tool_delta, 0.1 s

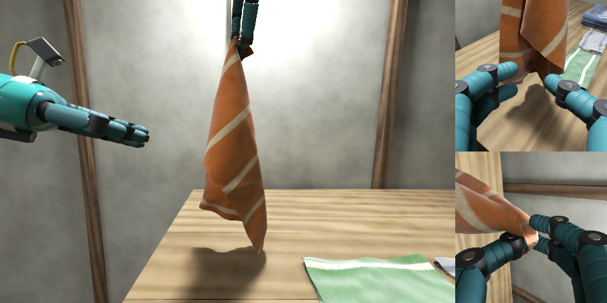R 28 -180 333, -8 52 85, -5 -85 52, 0, tips 0 -4 143, 12 6 145, -12 6 146. L -146 1 243, 80 31 51, 54 0 -84, 26, tips 0 22 145, 12 -21 147, -12 -21 147. Base. Head 0 6. Camera 1111, 0 11 99, 100 0 0

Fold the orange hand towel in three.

R500500500t500507496i500493497m500493497 L500500500500500500501t500501500i500499500m500501500 B500500500 E500501
